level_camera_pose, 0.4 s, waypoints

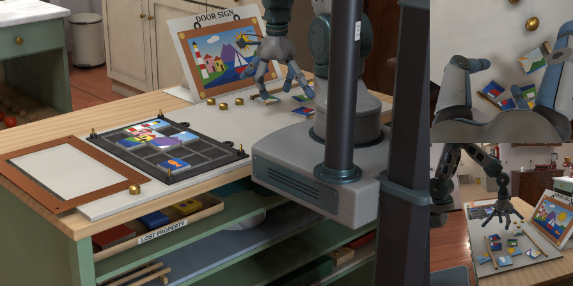R 158 619 1866, 0 100 0, 72 1 69, 68, tips 0 -43 157, 124 0 138, 0 43 158, -124 0 138. Base. Camera 1493, -1 38 92, 100 2 0
R540655717500600500572501569068t500500500i500500500m500500500r500500500 B500500500

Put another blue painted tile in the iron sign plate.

R573656742500600500571500570068r500500501
